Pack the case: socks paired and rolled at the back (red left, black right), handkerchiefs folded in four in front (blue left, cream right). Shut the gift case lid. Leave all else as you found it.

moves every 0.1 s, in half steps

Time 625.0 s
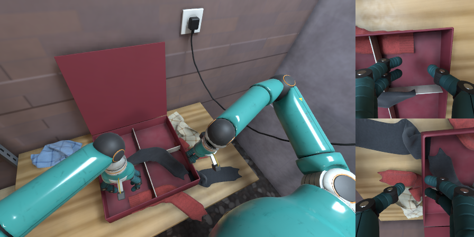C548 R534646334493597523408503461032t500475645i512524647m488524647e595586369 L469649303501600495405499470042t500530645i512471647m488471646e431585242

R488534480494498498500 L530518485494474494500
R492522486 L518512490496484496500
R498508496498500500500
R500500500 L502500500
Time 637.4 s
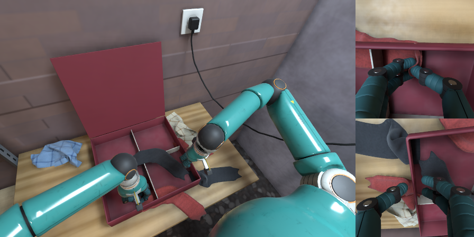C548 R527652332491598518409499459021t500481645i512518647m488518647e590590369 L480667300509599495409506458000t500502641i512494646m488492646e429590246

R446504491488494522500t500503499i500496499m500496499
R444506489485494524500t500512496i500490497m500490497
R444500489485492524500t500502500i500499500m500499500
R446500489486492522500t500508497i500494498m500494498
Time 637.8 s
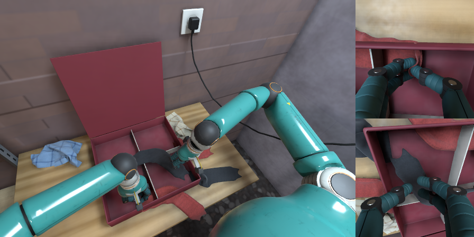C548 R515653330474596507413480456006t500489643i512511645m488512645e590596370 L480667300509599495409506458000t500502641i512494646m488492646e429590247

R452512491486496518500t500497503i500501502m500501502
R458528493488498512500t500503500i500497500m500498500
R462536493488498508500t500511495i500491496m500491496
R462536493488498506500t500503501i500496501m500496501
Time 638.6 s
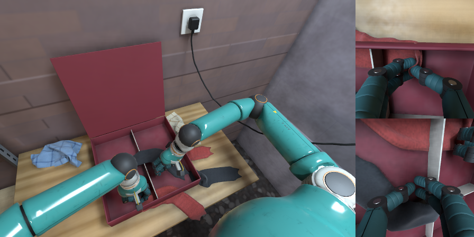C548 R498665326462592489418461458000t500493646i512506647m488507647e585610369 L480667300509599495409506458000t500502641i512494646m488492646e429590247

R496530500t500519489i500484492m500484492
R500528500t500528481i500477487m500477487
R500518500t500528480i500477486m500477487
Rt500526482
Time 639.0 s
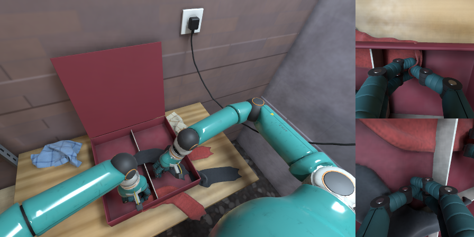C548 R497670326461591489418460458000t500501641i512501644m488500644e585613369 L480667300509599495409506458000t500502641i512494646m488492646e429590247

Rt500522483
Rt500522484i500479488
hold
R502510502
R502516500
R504516502
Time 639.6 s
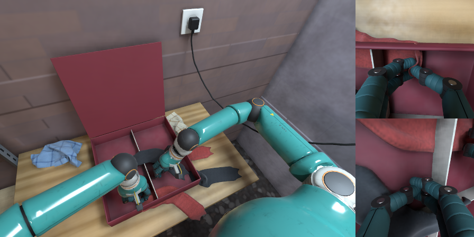C548 R497670326460591489419459458000t500502641i512500644m488499644e585614369 L480667300509599495409506458000t500502641i512494646m488492646e429590247

R504516502
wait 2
Rm500482489 L504494498500498500500
L508488494500496500500
L510486492500494500500
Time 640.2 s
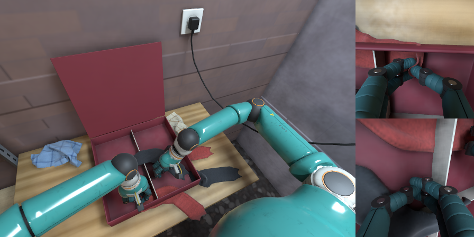C548 R497670326460591489419459458000t500502641i512500644m488499643e585614369 L481666299509599495410506457000t500502641i512494646m488492646e430590246

Rt500522484 L510488492500494500500
L506492496
hold
L500500500
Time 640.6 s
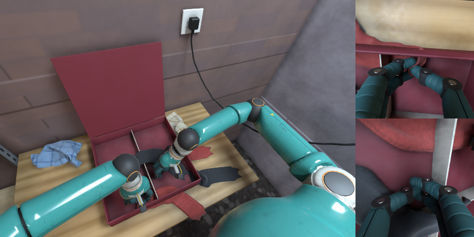C548 R497670326460591489419459458000t500502641i512500644m488499643e585614369 L483664298509599496411506454000t500502641i512494646m488492646e430589246

hold
L502498500
L506488500
L508480502
L506484502
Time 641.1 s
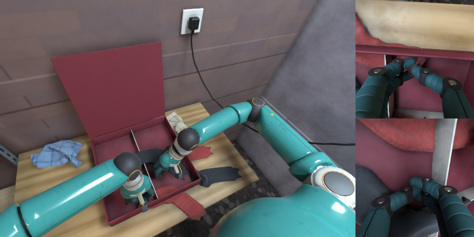C548 R497670326460591489419459458000t500502641i512500644m488499643e585614369 L484661298509599495411506454000t500502641i512494646m488493646e430588246

hold
hold
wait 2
L504488502
L508478502
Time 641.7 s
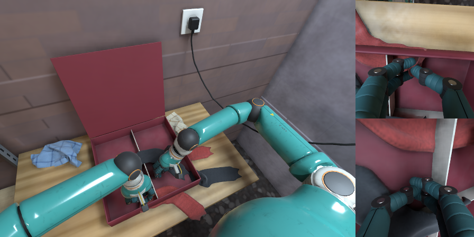C548 R497670326460591489419459458000t500502641i512500644m488499643e585614369 L484660298509599496411506454000t500502641i512494646m488493646e430588246

L506482502
hold
R504518500
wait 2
R504522500 L498488500
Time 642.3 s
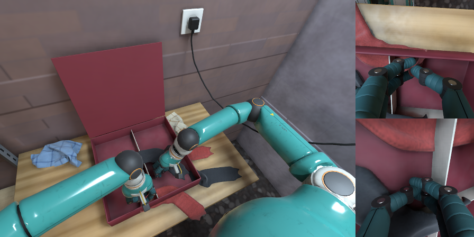C548 R497670326460591489419459458000t500502641i512499643m488499643e585614369 L485659298509599495411506454000t500502641i512494646m488493646e430588246

R506526500 L498484496
L498486496m500524487
Ri500481490
Li500524486
L500492502t500478485
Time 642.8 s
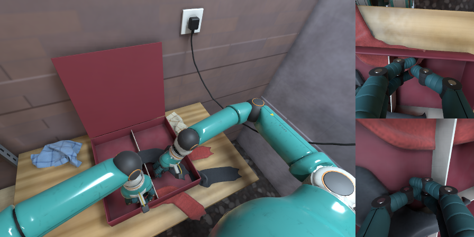C548 R497670326460591488419459458000t500502641i512499643m488499643e585614369 L485657297509600496411506454000t500502641i512494646m488493646e430587244

L500490502
L502484498
L504480496
L504484496t500477485
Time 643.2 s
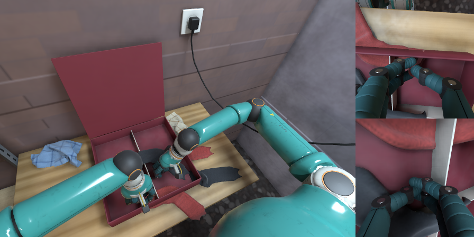C548 R497670326460591488419459458000t500503641i512499642m488499643e585614369 L485656296509600496411506454000t500502641i512494647m488493646e430587244

hold
Li500524485
Lm500525486
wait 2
L502486498
L504478496
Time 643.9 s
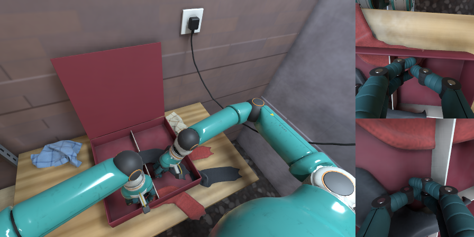C548 R497670326460591488419459458000t500503641i512499642m488499643e585614369 L486655296509600496411506454000t500502641i512494647m488492646e430587244

L504478496
R504522504502500498500
hold
hold
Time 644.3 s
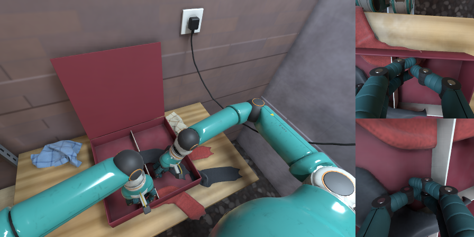C548 R497670326460591488419459458000t500503641i512499642m488499643e585614369 L486654295509600496411506454000t500502641i512494647m488492646e430586243

hold
L500484498
L502478494
L502480496t500477484
Li500525485
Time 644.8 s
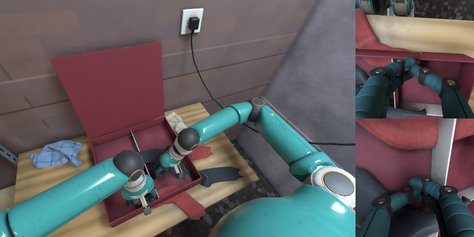C548 R497670326460591488419459458000t500503641i512499642m488499643e585614369 L487652294509599496411506454000t500501641i512494647m488492647e431586243

Lm500526485
hold
L500488502
L504480502
L508472504
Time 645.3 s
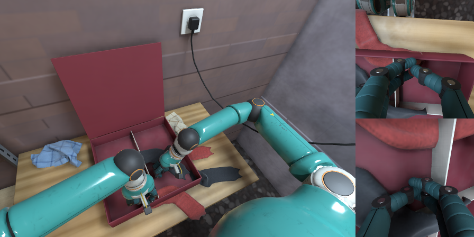C548 R497670326460591487419459458000t500503641i512499642m488499643e585614369 L487651294509599496411506454000t500502642i512495647m488492647e431585243

L506476504
Lt500476483
L500486502
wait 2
Ri500483492 Lm500526485
L502482502
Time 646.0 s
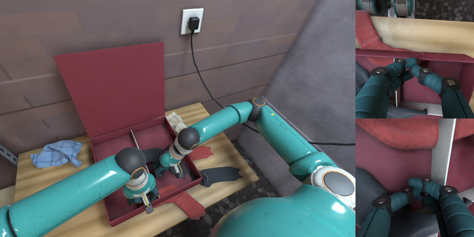C548 R497669326460591487419458458000t500503641i512498641m488498643e585614369 L488650295509600496411506454000t500502642i512495647m488493647e431585244

Rt500520485 L508474504
L508472504i500524485
Rm500483490 Lt500475483
hold
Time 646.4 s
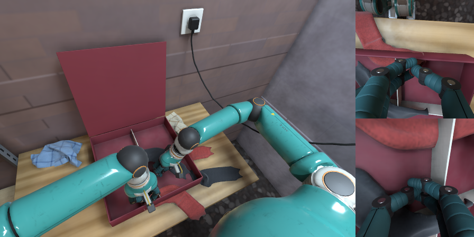C548 R497668326460591488419458458000t500504640i512497640m488497642e585613369 L489648295509600496411506454000t500502642i512496646m488493647e431584245

Rm500484491
Li500524485m500526484
L504480504e504486504
L510472506t500475482
L510470508
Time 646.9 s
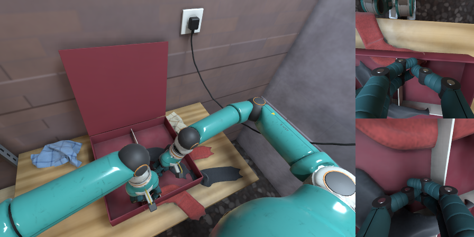C548 R497668325459591488419458458000t500506639i512495638m488496640e585613369 L490646295509600496411506455000t500502643i512496646m488493647e431583246

Ri500485495 Lt500474482i500524485m500526484
Rt500517487i500487496 L502482504
hold
Rt500516488
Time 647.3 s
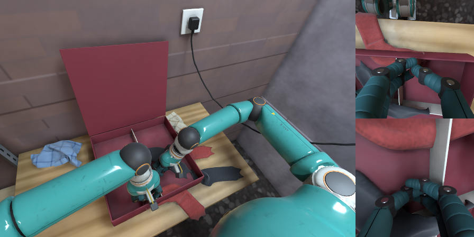C548 R497668326460591488419459458000t500508637i512494637m488495640e585613369 L491646296509600496411506454000t500502643i512496647m488493647e432582247

Rt500500502i500500505m500499502 Lm500527484
Rt500499503
Rt500498502i500501505m500500502
Rt500496503i500504506m500503504 Lt500473481i500524485
Rt500495503i500505506m500504504
Rt500495503
Rt500493504i500506507m500505504
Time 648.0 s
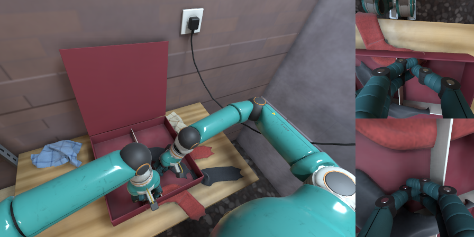C548 R497668326460591488419459458000t500506640i512495639m488495641e586612369 L491646296509600496411506455000t500503643i512497646m488494648e432582247

Ri500506506
hold
Rm500506504 L496486502i500525484
Rm500505504 L494496502
Rt500494503 L490504502
R502544504 L488508502
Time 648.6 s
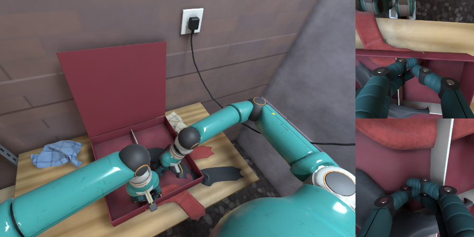C548 R497668326460591488419459458000t500505640i512496640m488496642e585613369 L490648296509600496411506455000t500503643i512497646m488494648e431583246

Rt500493504i500506506m500506504 L488508500
Rt500491505i500507506m500507504 L488508500
Rt500490505i500508506m500508504 L488510500
R504526502i500508506 L490512506
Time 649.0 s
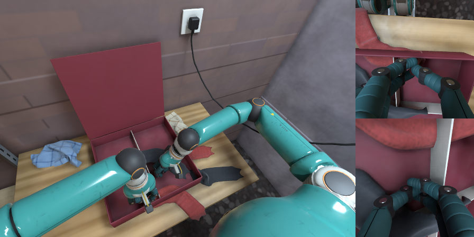C548 R497670326460591488419459458000t500505641i512496641m488497643e585614369 L487652295509599496411506455000t500503643i512497646m488494647e431585244

L492514508
R502522502 L490516508
R502518502 L490516506i500525485
Rm500507504 L490518506
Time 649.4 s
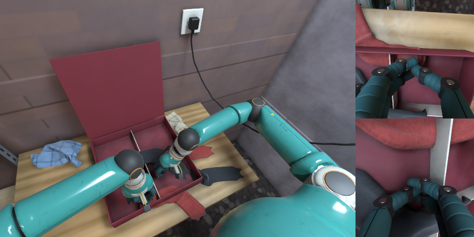C548 R497670326460591488419459458000t500505641i512496641m488497643e585614369 L486656297509599496411506454000t500502643i512497646m488494647e430586245

Rt500492504i500506505m500505503 L492522508
R502516502 L492524506
R502514502t500490505i500508506m500507504 L494524504
R502512502 L494524504i500524485
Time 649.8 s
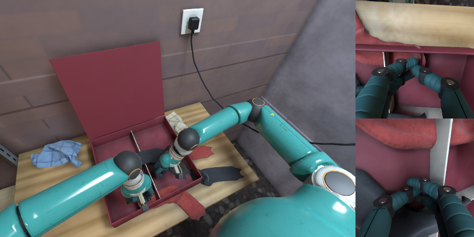C548 R497670326460591488419459458000t500504641i512496641m488496643e585614369 L484660298509599496411506454000t500502643i512497646m488494647e430588246

R502510502 L496522504
Ri500508505 L498512502
hold
hold
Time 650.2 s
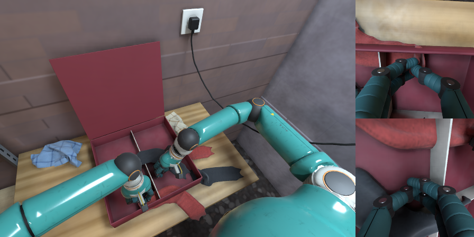C548 R497670326461591488419460458000t500504641i512496642m488496643e585614369 L484663298509599495411506454000t500502643i512497646m488494647e430589247

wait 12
R502506502 L498498502t500477484i500521487m500523486
R502496502t500491504m500508503 L498496502t500488493i500511494m500514493
R506476502t500489504i500511505m500511504 L498492504t500510501i500491499m500494498
R512452504i500509504m500509503 L498486506t500525502i500477500m500480499
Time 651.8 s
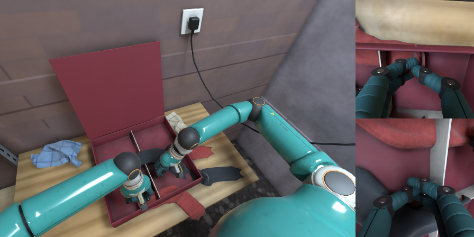C548 R498668326461591489418460458000t500504641i512496643m488496643e586612369 L483662299509599495411506454000t500503643i512496646m488493647e430589247

R522438508502502494500t500481504i500518504m500518503 L498472510t500528502i500474500m500477499
R528434511504506486500t500488505i500511504m500511504 L498458512t500519502i500481501m500483501
R530436509506506484500t500480506i500519505m500519505 L498452514t500506501i500493501m500494501e506480502
R532440509504506484500t500486506i500514506m500514506e504444496 L498454514500502500500t500499500i500500501e506480504
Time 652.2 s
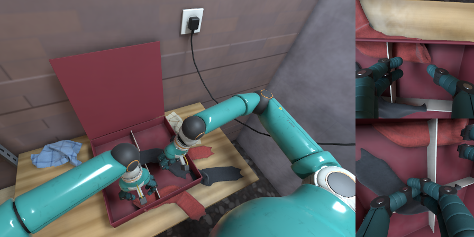C548 R502656328467594492415466460000t500503639i512496641m488497641e587602370 L483655301509599496411506454039t500529645i512472646m488473646e430586247

R538456513504504486500t500477506i500523506m500522506 L498464518500514500500t500498500i500502500m500501500e506486512
R542470517504504488500t500484506i500515506m500515506 L498474520500526502500
R546480519502502488500t500476507i500523507m500523506 L498478522502532502500
R548478519502502488500t500483508i500517508m500517507 L498478522502534500500
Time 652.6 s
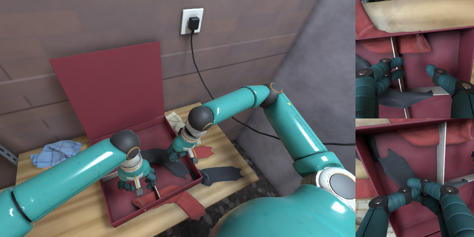C548 R512647332476597496411477461000t500502638i512497639m488497640e591595370 L482647306508600495405506469037t500527645i512474646m488474647e431584250

R548480517502502488500t500474508i500525508m500525507 L498480520502534500500
R546480519502502488500t500482508i500518508m500517508 L498480520502532502500
R546478519502502488500t500474507i500525507m500525507 L496476522504532502500
R542480517502502488500t500471506i500528505m500525504 L496478518502530502500
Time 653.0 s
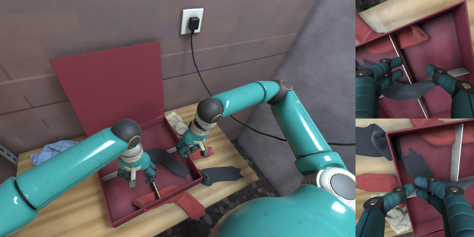C548 R522643335484599498409484462000t500491643i512507644m488509645e598592371 L482643309506600495401505491037t500527645i512474646m488474647e432583254

R526488509502502492500i500518501m500517500 L498488510502518500500
Rm500510500 L500496504
R500500500 L500500502500502500500
hold
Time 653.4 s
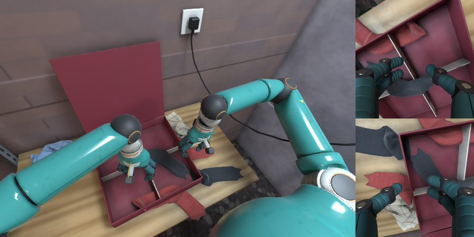C548 R526640337488599499408489463042t500470645i512529646m488529646e600590371 L481641312505600495400505503037t500527645i512474646m488474647e433583255

Rt500499500
B499499500
B491495500
B478488500
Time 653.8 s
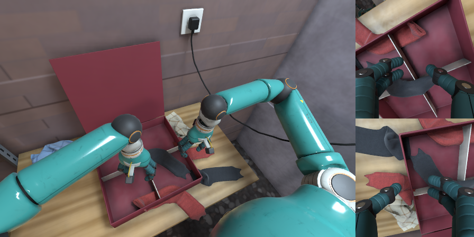C548 R527641337488599499408489463043t500469645i512530646m488529646e601590370 L481641312505600495400505503037t500527645i512474646m488474647e434583254

B466481500
B461478500
B465480500
B476486500
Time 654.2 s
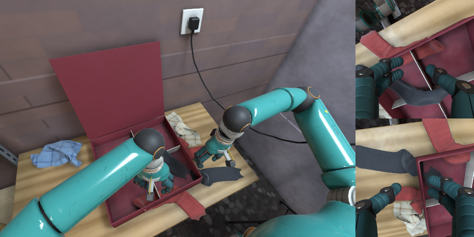C548 R543640326488599499408488463044t500469645i512530646m488529646e615590361 L497640301505600495400505503037t500527645i512474646m488474647e448583245

hold
hold
hold
hold
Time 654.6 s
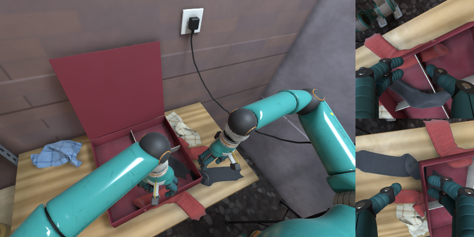C548 R544641325488599499408489463044t500469645i512530646m488529646e617590359 L499641300505600495400505503037t500527645i512474646m488474647e450583243

hold
hold
hold
R510504502500502498500 L508504504506512498500
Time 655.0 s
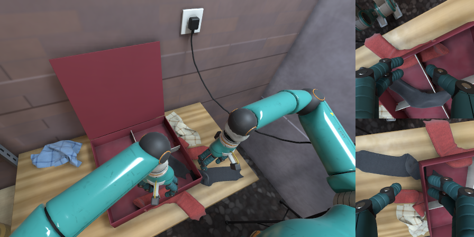C548 R544641325488599499408489463044t500469645i512530646m488529646e617590359 L499641300505600495400505503037t500527645i512474646m488474647e450583243

R522508502500506498500 L516506506512526494500t500499500
R526510503500508496500 L520506506512530492500i500501500m500501500
R526510503500508496500 L520506508512530494500
R526512505500506496500 L518508508514530494500
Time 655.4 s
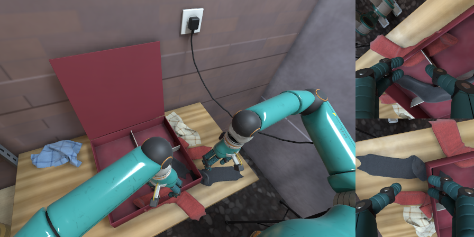C548 R549642326490600500406491468044t500469645i512530646m488529646e621591360 L503642301509600503403508524035t500526645i512474646m488474647e450584242

R526512505500506496500 L520508506514530492500
R526510505500508496500 L518506506514530492500
R526510503500508496500 L516506508514530494500
R526510505500506496500 L518506510514530494500
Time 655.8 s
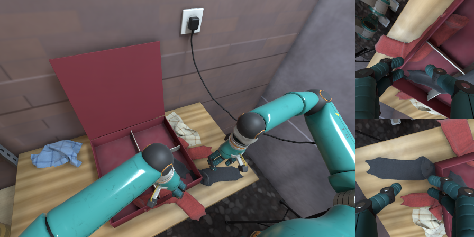C548 R555645326493600500404493473044t500469645i512530646m488529646e625592360 L507644303515598510412509546035t500526645i512475646m488474647e449586241

R526510505500506496500 L520506510512528492500
R526512503498508496500 L520508508512528492500i500501500m500501500
R526512503500508496500 L520508506514530494500e498502494
R524510505500506496500 L518508508514530494500e498502494
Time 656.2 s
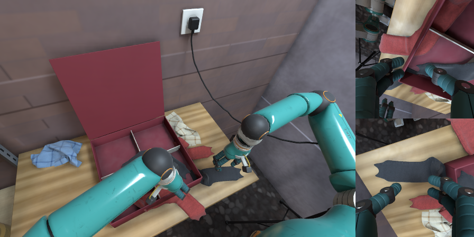C548 R560647327496600500403496478044t500469645i512530646m488529646e630593361 L511645305522596515423508563034t500526645i512475646m488475647e449587240

R524510505500506496500 L518508508514530492500
R526510505500506496500 L518510508512528492500t500499500
R526508505500508496500 L518508508512528494500
R526510505500508496500 L518508508514530494500
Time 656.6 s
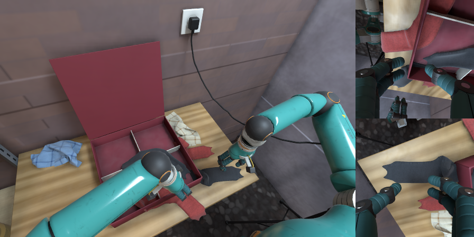C548 R566649328499600500401499483044t500469645i512530646m488529646e634593361 L516647307532593519441504581033t500526645i512475646m488475647e448589240

R526514505500506498500 L520510508514528494500
R532530507e536508499 L520522508508516496500
R538548507e542516499 L522536510502506498500
R542556507 L522542512
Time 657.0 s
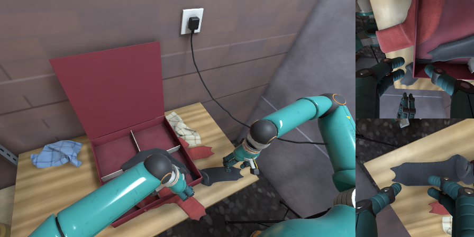C548 R573656329499600500401499486044t500469645i512530646m488529646e641595361 L520652309537591520453500588033t500525645i512475646m488475647e448592243

R540556507 L520542512
R524534505 L512524508
R508512500500500498500
hold
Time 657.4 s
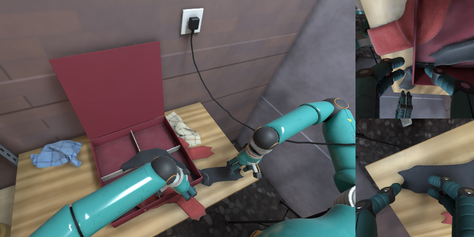C548 R579664330500600500401500486044t500469645i512530646m488529646e647599360 L523657311537591520453500588033t500525645i512475646m488475647e448594248

hold
hold
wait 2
R500498502
hold
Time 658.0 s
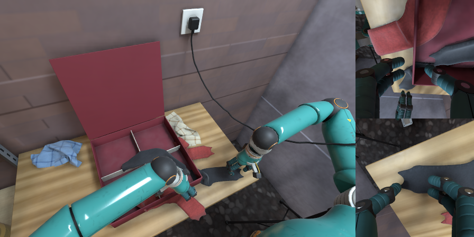C548 R579663330500600500401500486044t500469645i512530646m488529646e647599360 L523657311537591520453500588033t500525645i512475646m488475647e448594248

hold
hold
R500510502500502502500 L504508500
R502520502500502504500 L506514502
R502524502498502504500 L508518502
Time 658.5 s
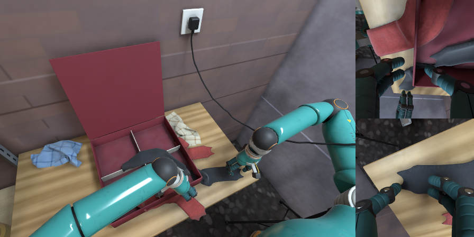C548 R579665331499600500401499487044t500469645i512530646m488529646e648601360 L524659311537591520453500588033t500525645i512475646m488475647e448595249

R502522502498500504500 L508518502
R502522502500500504500 L508516502
R502522504500502504500 L506514504
R502514502 L504510504
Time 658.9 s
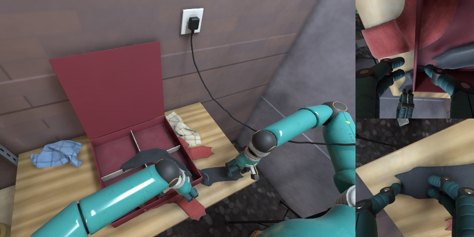C548 R579670331496600500401496488044t500469645i512530646m488529646e650604360 L525662312537591520453500588033t500525645i512475646m488475647e449597251

hold
L500500500
hold
Rt500503500i500497500m500497500 Lt500496500i500504500m500504500
R500504500t500508498i500495499m500495499 Lt500496499i500503499m500503499
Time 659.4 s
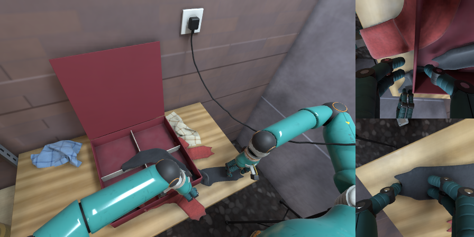C548 R579671331496600499401496488041t500470645i512529646m488528646e651604360 L526663312537591520453500588029t500524645i512477646m488477647e449597251

R500508500t500517495i500488497m500488497 Lt500487496i500510497m500510497
R498508500t500526490i500480494m500480494 Lt500496500i500504500m500505500
R496504500t500530486i500475491m500475491 Lt500494501i500506501m500507501
R494502500t500523489i500479492m500479492 Lt500500502i500507502m500506502
